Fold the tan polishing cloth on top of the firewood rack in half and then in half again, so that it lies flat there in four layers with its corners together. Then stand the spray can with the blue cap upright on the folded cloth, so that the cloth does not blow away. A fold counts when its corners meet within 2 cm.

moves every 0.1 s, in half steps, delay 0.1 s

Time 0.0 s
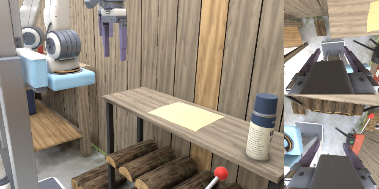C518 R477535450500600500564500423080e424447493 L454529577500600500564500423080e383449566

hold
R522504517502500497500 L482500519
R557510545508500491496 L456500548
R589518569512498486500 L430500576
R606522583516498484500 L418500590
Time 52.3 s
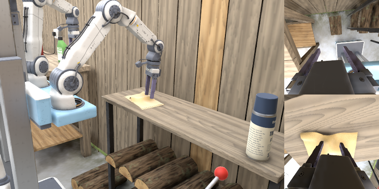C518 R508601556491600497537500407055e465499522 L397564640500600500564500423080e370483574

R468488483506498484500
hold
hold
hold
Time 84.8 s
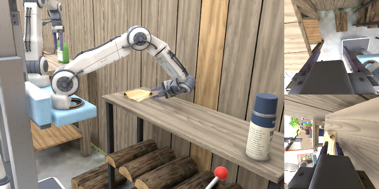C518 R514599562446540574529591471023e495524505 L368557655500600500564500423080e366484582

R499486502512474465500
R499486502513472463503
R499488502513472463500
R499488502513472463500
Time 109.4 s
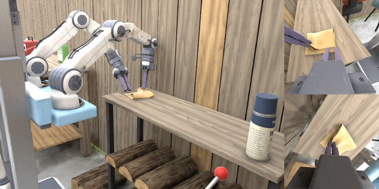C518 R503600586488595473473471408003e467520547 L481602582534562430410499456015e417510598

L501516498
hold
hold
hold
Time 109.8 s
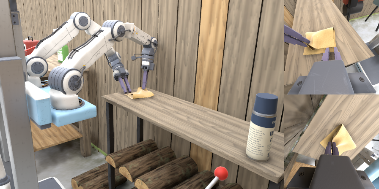C518 R503600586488595473473471408003e467520547 L481604582535562430411500455015e418511599

R492496509
R483494518
R475496527
R475504527
R482506519
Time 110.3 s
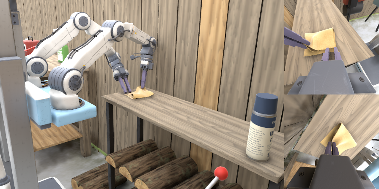C518 R501600588488595473473471408003e466520548 L481604582535562430411500455015e418511599

hold
hold
hold
hold
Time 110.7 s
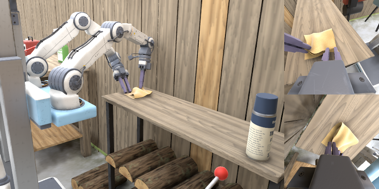C518 R498600590488595473473470408003e465521550 L481604582535562429411500455015e418511599

hold
R516478479509488504500
R529456460517476507500
R540442447524468511500
R538444451523464516500
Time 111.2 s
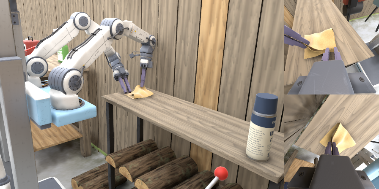C518 R502595585487597479484477404003e466515544 L481604582535562429411500455015e418511599

R533454457519462518500 L500504500
R532460463517460518500
R527466467517460518500
R528472468518458517500
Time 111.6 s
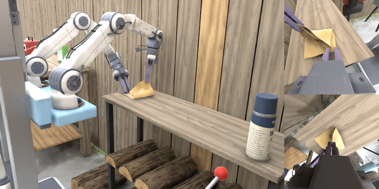C518 R507589580482597485504486401003e468511538 L481604582535562430411500455015e418511599

R526480469519458515500
R527488467521460512500
R522494467525462509500
R522498467528464509500
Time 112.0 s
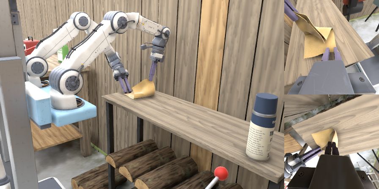C518 R511585574477597492528498404003e471510533 L481604582535562430411500455015e418511599

R521498468531466511500
R518498469532468514500
R518498469532468517500
R518500469531468518500
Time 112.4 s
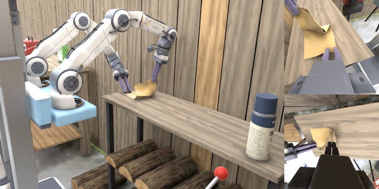C518 R514585569471596503545517413003e474508527 L481604582535562430411500455015e418511599

R519504467531470518500
R519508467531470518500
R518512466533472519500
R518518466534474521500
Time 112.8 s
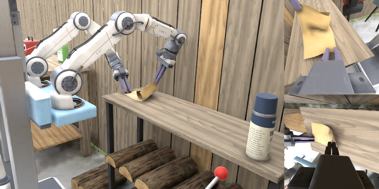C518 R518586563458589515558539429003e481512521 L481604582535562430411500455015e418511599

R518524466536478522500
R517528468534480521500
R513522477526486515500
hold
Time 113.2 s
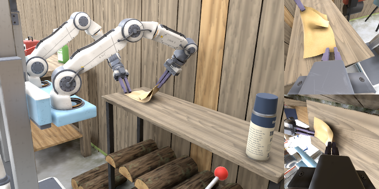C518 R520590558447581525560557444003e487517517 L481604582535562430411500455015e418511599

hold
hold
hold
R499498502498502499500
R493488510487506491500
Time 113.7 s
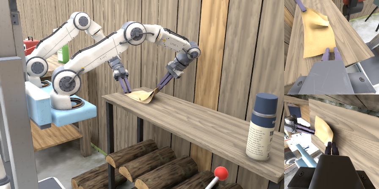C518 R521590557444579527560561447003e490520516 L481604582535562430411500455015e418511599

R488476521474510485500
R484468530464516478500
R482470534461518479500
R482474534461522479500
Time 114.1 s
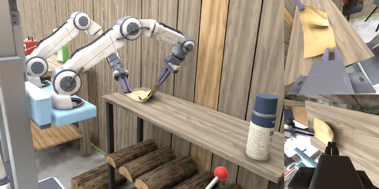C518 R519587561452586519560547436003e486515519 L481604582535562430411500455015e418511599

R479478534462524482500
R480480537461526483500
R479484539462526484500
R479488539461528486500
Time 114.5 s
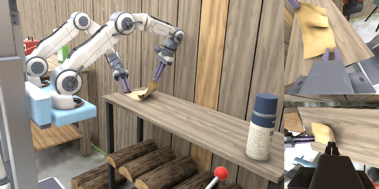C518 R515583567465593502553522418003e477511526 L481604582535562430411500455015e418511599

R478492536465528488500
R485496526475520491500
hold
R497500505
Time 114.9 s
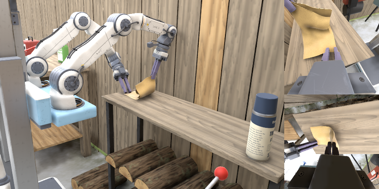C518 R513582572470595492544506410003e475512532 L481604582535562430411500455015e418511599

hold
hold
hold
hold
